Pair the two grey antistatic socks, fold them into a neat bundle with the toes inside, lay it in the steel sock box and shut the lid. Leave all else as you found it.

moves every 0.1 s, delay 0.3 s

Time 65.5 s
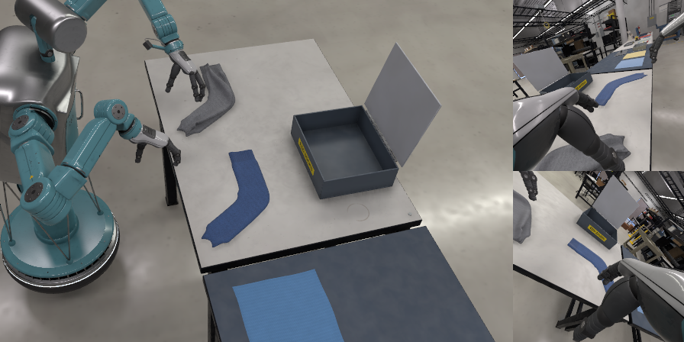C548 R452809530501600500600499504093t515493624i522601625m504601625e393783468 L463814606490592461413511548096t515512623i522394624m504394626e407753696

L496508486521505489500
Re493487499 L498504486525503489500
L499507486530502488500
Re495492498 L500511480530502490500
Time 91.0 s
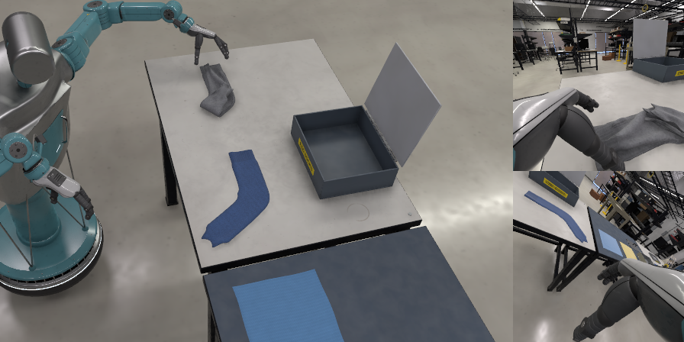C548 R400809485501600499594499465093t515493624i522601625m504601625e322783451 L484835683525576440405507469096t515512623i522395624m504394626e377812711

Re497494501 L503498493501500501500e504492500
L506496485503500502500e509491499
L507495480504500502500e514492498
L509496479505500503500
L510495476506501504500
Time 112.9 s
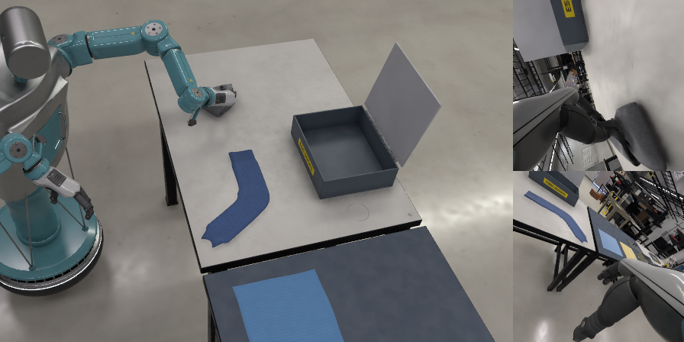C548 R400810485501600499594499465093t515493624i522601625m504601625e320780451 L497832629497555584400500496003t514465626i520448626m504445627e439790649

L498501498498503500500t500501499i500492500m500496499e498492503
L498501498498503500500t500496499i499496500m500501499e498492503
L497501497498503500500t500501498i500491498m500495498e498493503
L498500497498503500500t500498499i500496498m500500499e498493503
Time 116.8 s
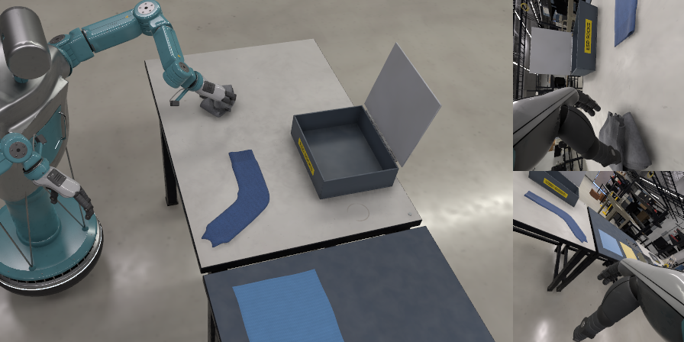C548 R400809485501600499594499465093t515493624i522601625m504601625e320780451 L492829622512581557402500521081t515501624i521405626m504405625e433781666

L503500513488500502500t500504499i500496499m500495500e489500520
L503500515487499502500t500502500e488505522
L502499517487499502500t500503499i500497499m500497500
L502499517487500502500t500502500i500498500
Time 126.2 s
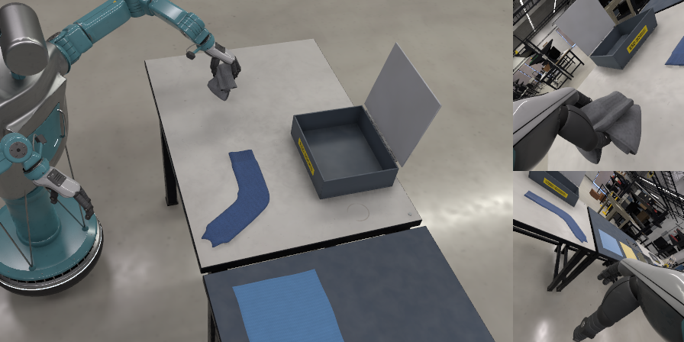C548 R400809485501600499594499465093t515493624i522601625m504601625e319778451 L497819638502600500400502497029t515472624i521429626m504427625e418779688

L508488496501493499500
L508490497500493500500
L508492497500494500500
L508493497500495500500
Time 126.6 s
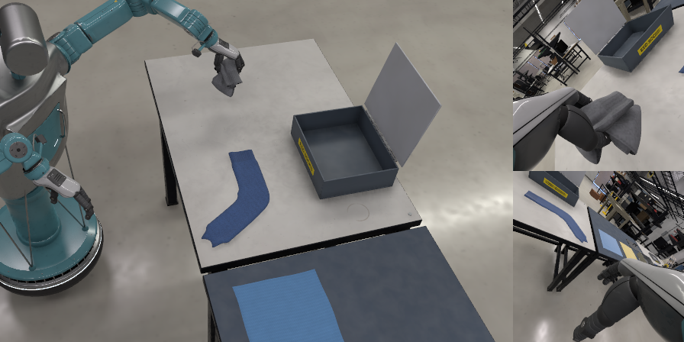C548 R400809485501600499594499465093t515493624i522601625m504601625e319778451 L501813637503600501401503487029t515472624i521429626m504427625e421775683

L507494497500496500500
L505496498500496500500
L503498499
hold
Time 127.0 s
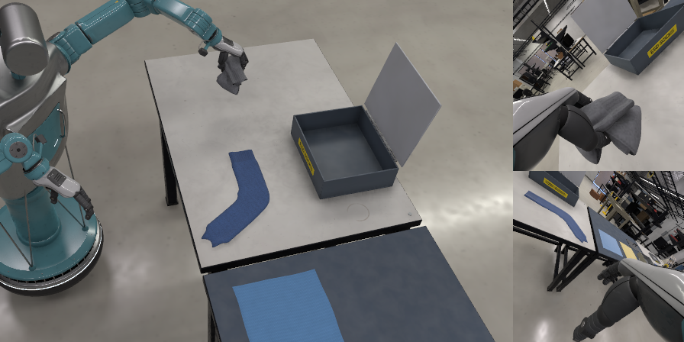C548 R400810485501600499594499465093t515493624i522601625m504601625e319778451 L504810636502600501402502478029t515472624i521429626m504427625e423772678

hold
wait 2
B501500500
B503500500
B504499500
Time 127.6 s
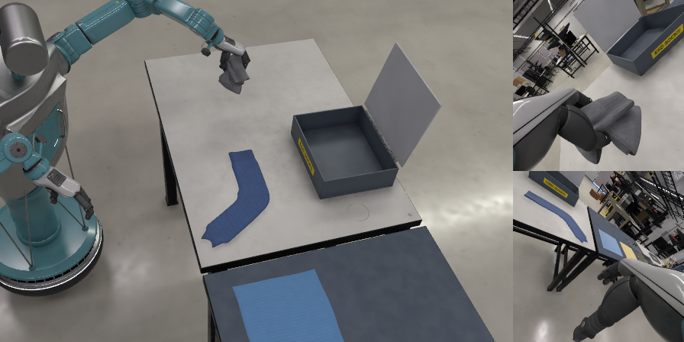C548 R400810485501600499594499465093t515493624i522601625m504601625e319778451 L505809635502600501403502476029t515472624i521429626m504427625e424771676

B505499500
B507499499
B508499499
B508498499
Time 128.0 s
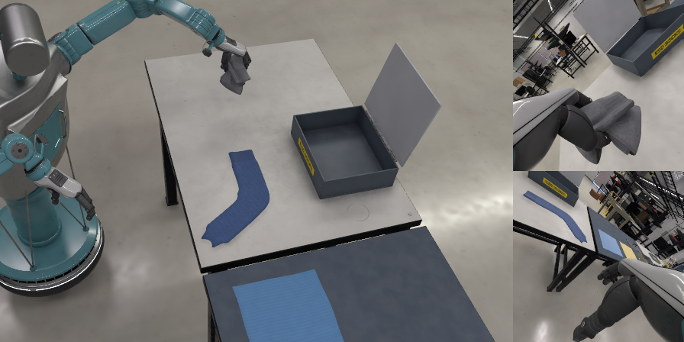C548 R401810484501600499594499465093t515493624i522601625m504601625e320778451 L506809635502600501403502476029t515472624i521429626m504427625e425771675

B509498500
B509498500
B510499499
B510499499
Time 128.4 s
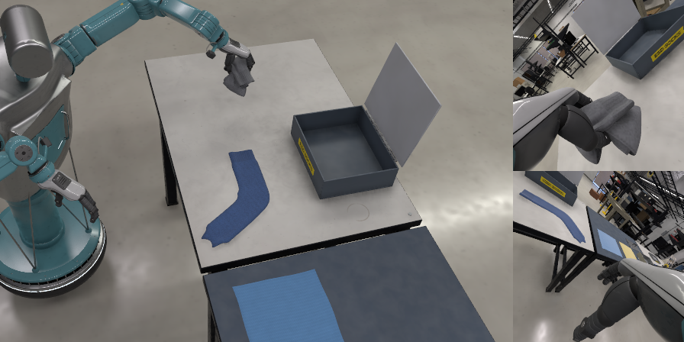C548 R404810482501600499593499464093t515493624i522601625m504601625e323778449 L509809632502600501403502476029t515472624i521429626m504427625e428771674

B510498499
B510498499
B510498499
B509498500
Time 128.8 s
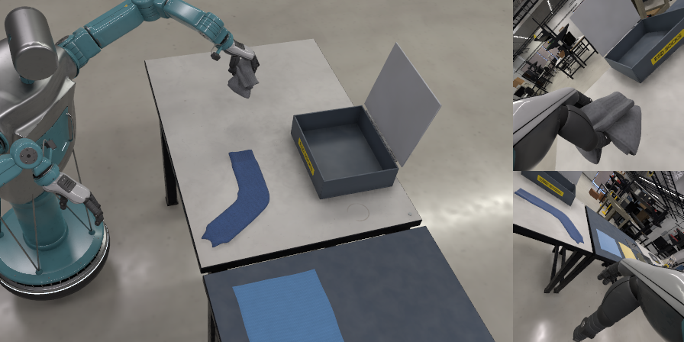C548 R408810480501600499593499464093t515493624i522601625m504601625e326778447 L513809630502600501403502476029t515472624i521429626m504427625e432771671

B508499500
B507499499
B507499499
B506499500
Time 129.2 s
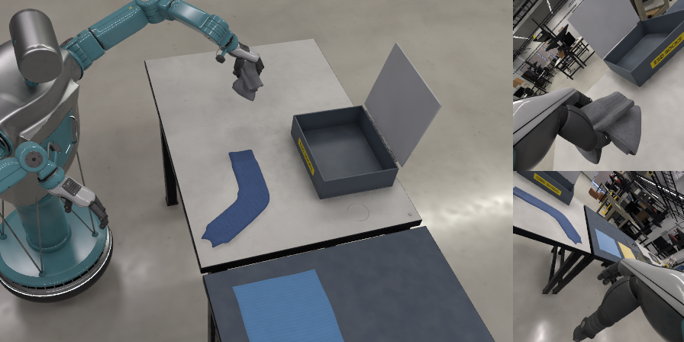C548 R411810477501600499593499464093t515493624i522601625m504601625e330778445 L517809627502600501403502476029t515472624i521429626m504427625e436771669

B504499500
B502499500
hold
B503500499
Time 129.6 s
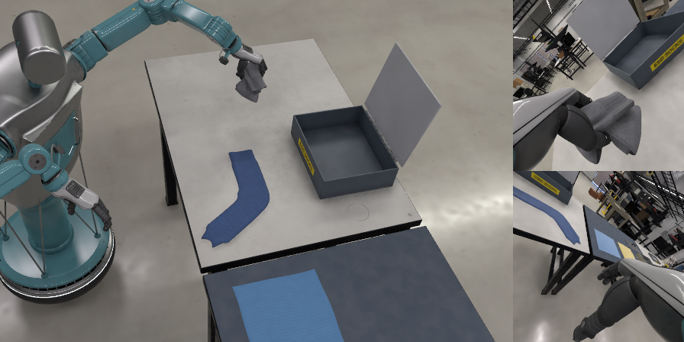C548 R414810476501600499593499464093t515493624i522601625m504601625e332778443 L520809626502600501403502477029t515472624i521429626m504427625e439771667

L500500500 B511499499
B522496499
B533494498
B542492496
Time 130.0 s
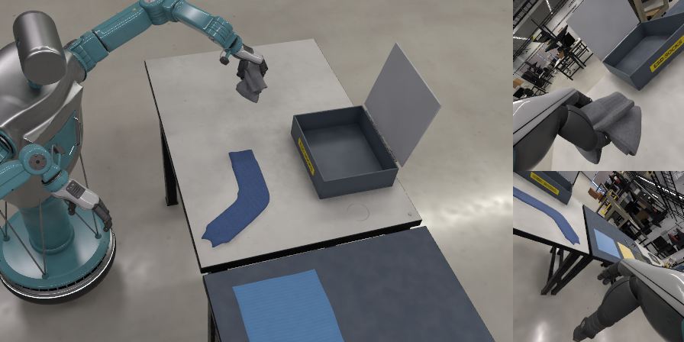C548 R414809475501600499593499464093t515493624i522601625m504601625e333778443 L520809625503600501403503477029t515472624i521429626m504427625e440771666

B550491496
B557490496
B562489495
B564488495
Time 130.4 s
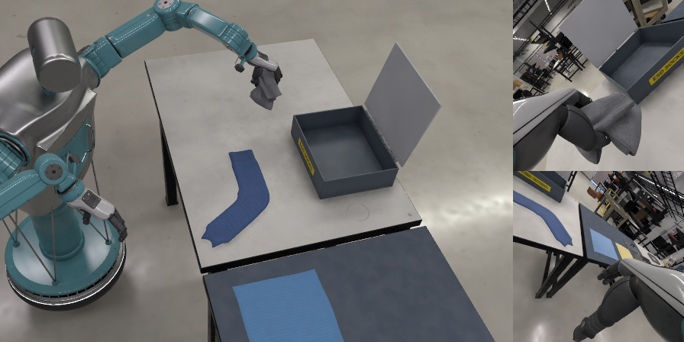C548 R427809467501600499593499463093t515493624i522601625m504601625e343778436 L534809615503600501403503478029t515472624i521429626m504427625e452771659

B564489495
B562489495
B559489496
B553490496
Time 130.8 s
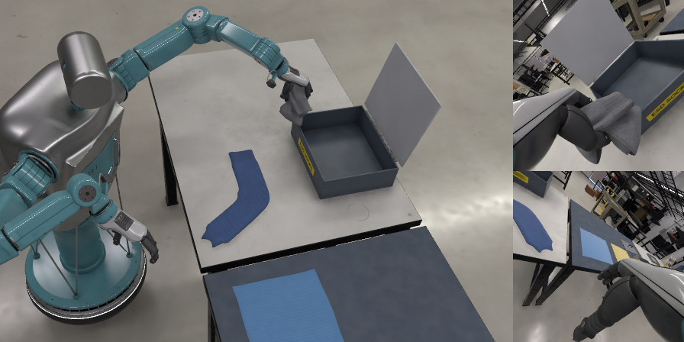C548 R449810451501600499592499462093t515493624i522601625m504601625e364778422 L559809598502600501402502479029t515472624i521429626m504427625e476771643

B546492496
B537494497
B528495498
B517497499
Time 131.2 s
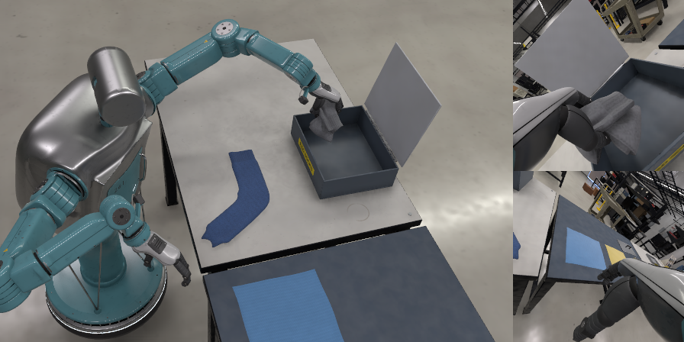C548 R470810436501600499592499460093t515493624i522601625m504601625e385778408 L581809581502600501402502480029t515472624i521429626m504427625e500771628

hold
hold
hold
hold
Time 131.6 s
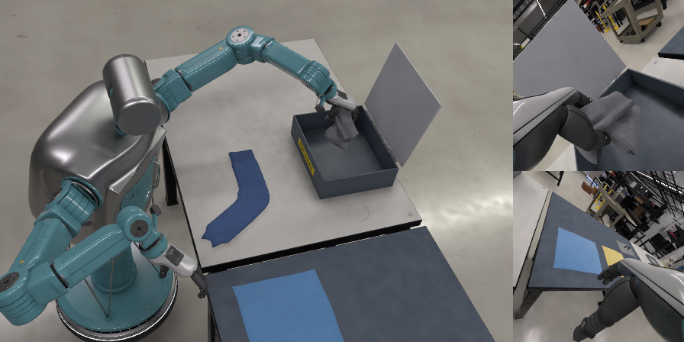C548 R478810430501600500592499460093t515493624i522601625m504601625e395778401 L591809575502600501402502481029t515472624i521429626m504427625e511771620

hold
hold
Re498494501 L500500500e499494500
L501502500
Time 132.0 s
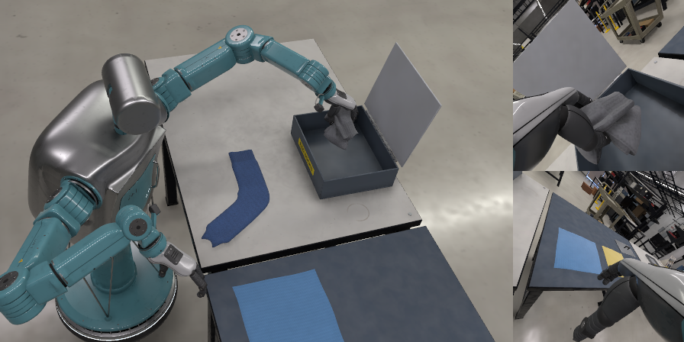C548 R478810430501600499592499460093t515493624i522601625m504601625e395778401 L590809575502600501402502481029t515472624i521429626m504427625e511771620

L501504500
L502509500
L502509500500499500500
L501508501
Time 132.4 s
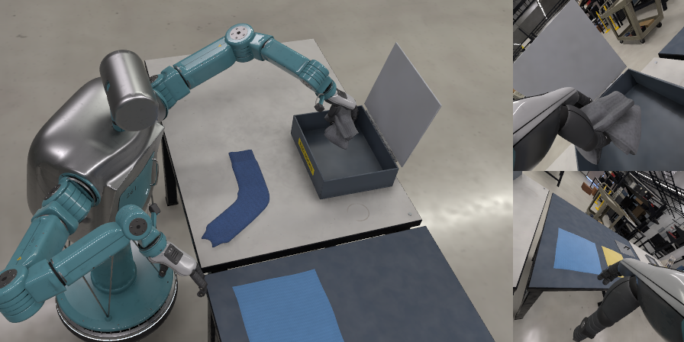C548 R477809430501600499592499460093t515493624i522601625m504601625e395776401 L590809575503600500402503481029t515472624i521429626m504427625e511770620

L501509501
L502511501500499500500
L502513501
L502513501500499500500
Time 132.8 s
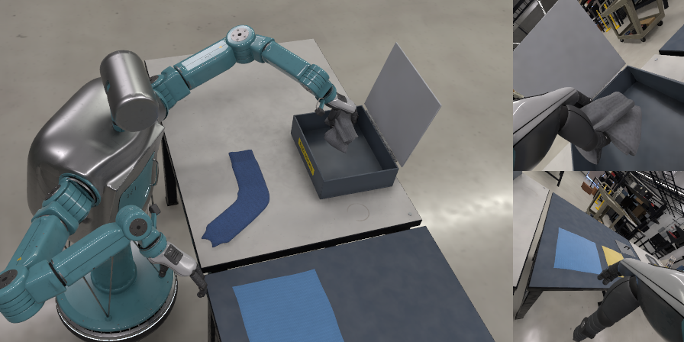C548 R478809430501600499592499460093t515493624i522601625m504601625e395777401 L591813575502600501402502480029t515472624i521429626m504427625e511771620

L502513501
L502513501500499500500
L501514501
L501515500500499500500
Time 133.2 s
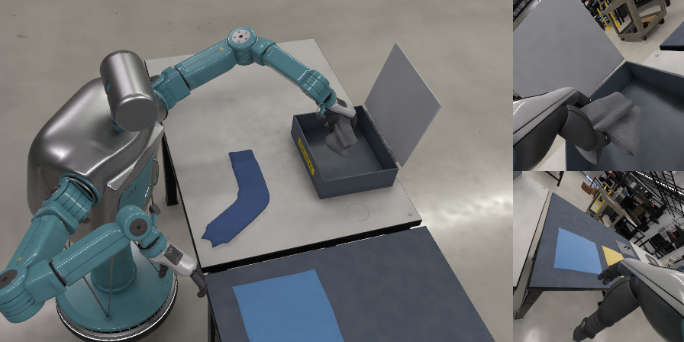C548 R478809430501600499592499460093t515493624i522601625m504601625e395777401 L592818576502600501402502478029t515472624i521429626m504427625e512773620

L501515500
L501515499
L500517500
L500517500
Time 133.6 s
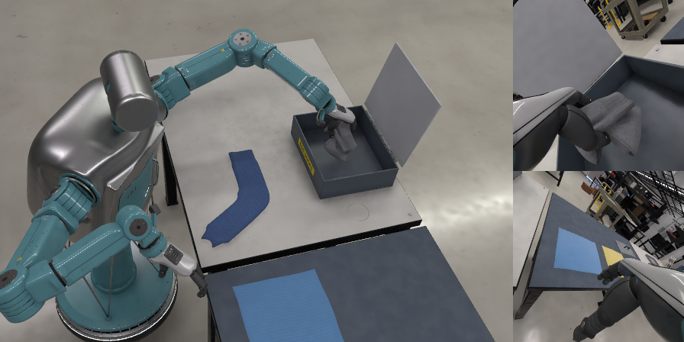C548 R478809430501600499592499460093t515493624i522601625m504601625e395777401 L592825576502600501403502477029t515472624i521429626m504427625e513774620

L501517501
L501516500
L501515500
L500513500
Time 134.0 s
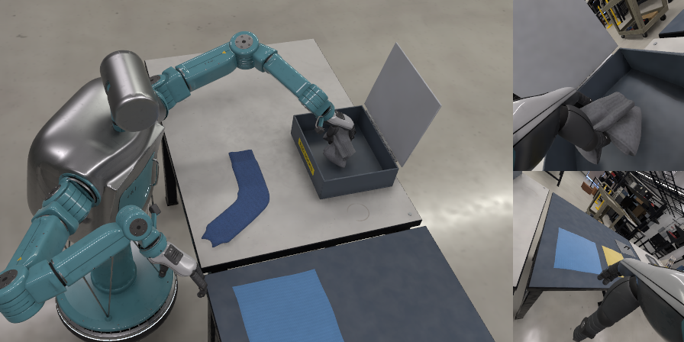C548 R478809430501600499592499460093t515493624i522601625m504601625e395777401 L592831576502600501403502477029t515472624i521429626m504427625e513777620

L500511500
L500509500
L501508500e500499499
L500507500
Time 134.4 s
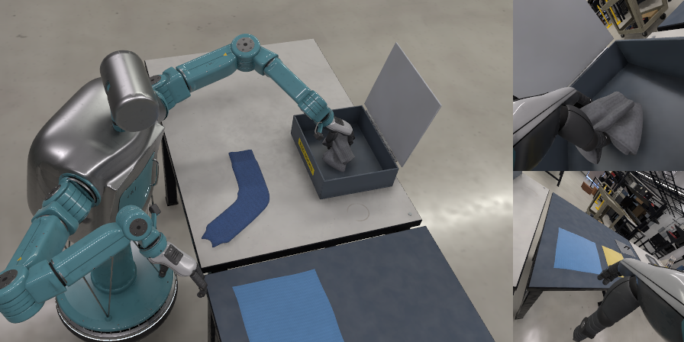C548 R478809430501600499592499460093t515493624i522601625m504601625e395777401 L593838576502600501403502477029t515472624i521429626m504427625e514779619

L500506500
L500505500
L500505500
L500504500
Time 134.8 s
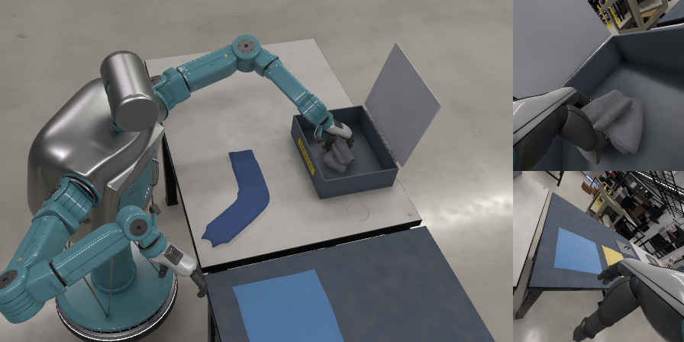C548 R478810430501600499592499460093t515493624i522601625m504601625e395777401 L593841576502600501403502477029t515472624i521429626m504427625e514779619

hold
L501504501
hold
hold
hold
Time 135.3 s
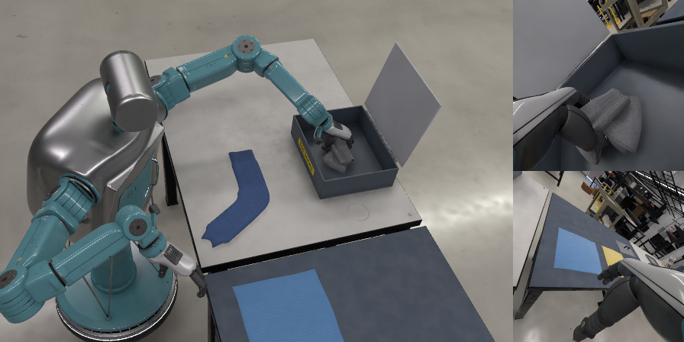C548 R478809430501600499592499460093t515493624i522601625m504601625e395777401 L593842576502600501403503477029t515472624i521429626m504427625e515779619

L500503501
L500502500t500502500m500501500
Lt500510500i500494500m500496500
L500501500t500506500i500499500m500501500
Lt500512500i500494500m500496500
L500500500t500515500i500493500m500494500
Lt500515500
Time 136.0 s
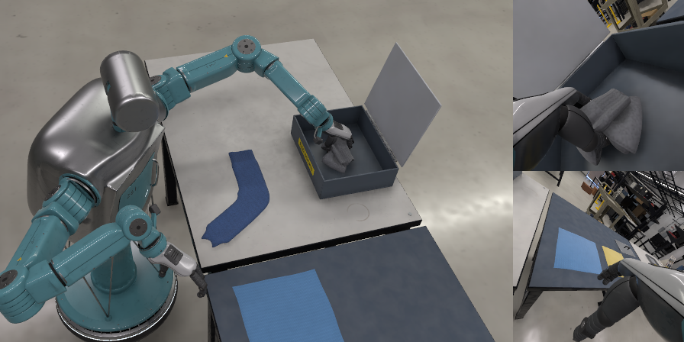C548 R478810430501600499592499460093t515493624i522601625m504601625e395777401 L593842576502600501403502477031t515473624i521428626m504427625e515779619

Lt500513500
hold
Lt500503500i500498500m500497500
Lt500498500i500497500m500497500
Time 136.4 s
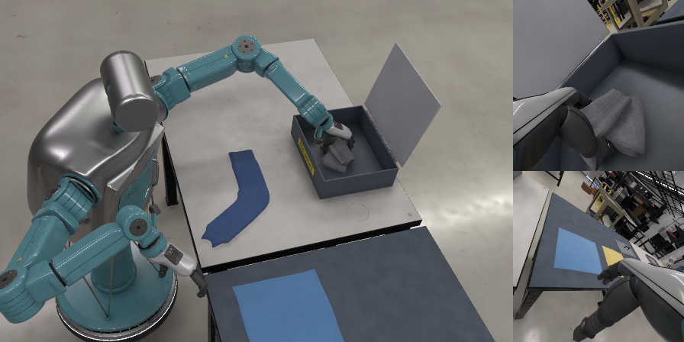C548 R478809430501600499592499460093t515493624i522601625m504601625e395777401 L593842576502600501403502477052t515488624i521421626m504421625e515779619

Lt500498501i500495500m500495500
Lt500500501i500495500m500495500
Lt500501500
hold
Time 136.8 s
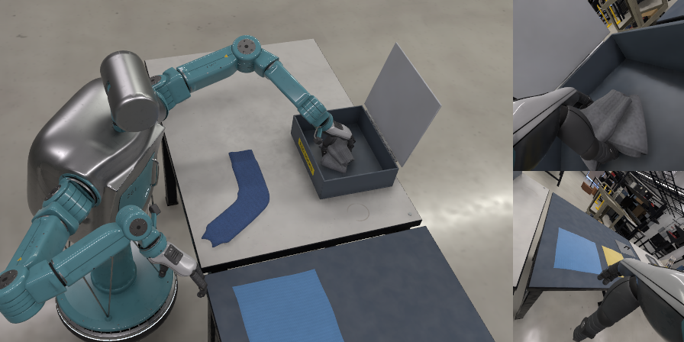C548 R478809430501600499592499460093t515493624i522601625m504601625e395777401 L593842576502600501403502477062t515494624i521418626m504417625e515779619

Lt500504500i500496500m500496500
hold
Lt500503500
hold
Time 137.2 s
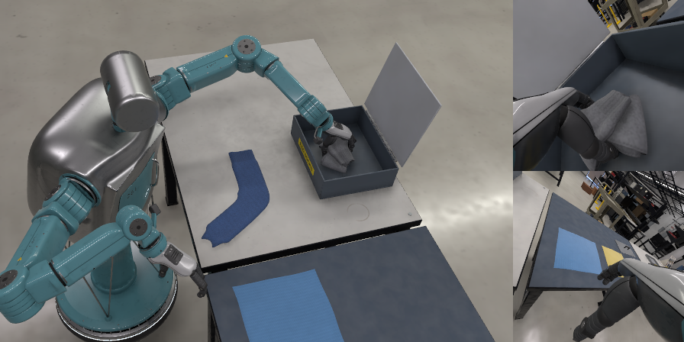C548 R478809430501600499592499460093t515493624i522601625m504601625e395777401 L593842576502600501403502477066t515494624i521413626m504413625e515779619

Lt501504500i500496500m500497500
hold
Lt500503500m500496500
Lt500503500i500496500m500496500
Lt500504500i500496500m500495500
Lt500505500i500495500m500495500
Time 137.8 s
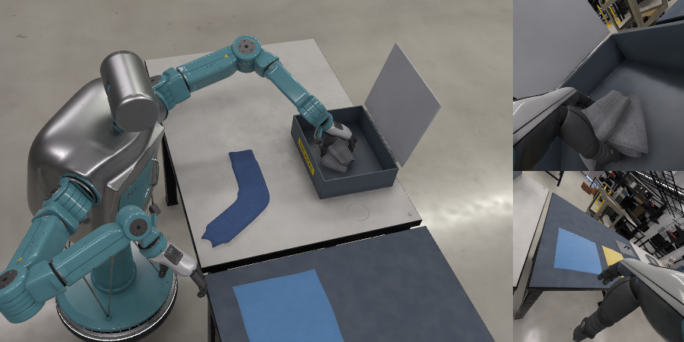C548 R478809430501600499592499460093t515493624i522601625m504601625e395777401 L593842576502600501403502477076t515499625i521408626m504408625e515779619

Lm500496500
hold
Lt500503500i500497500m500496500
Lt500503499i500497499
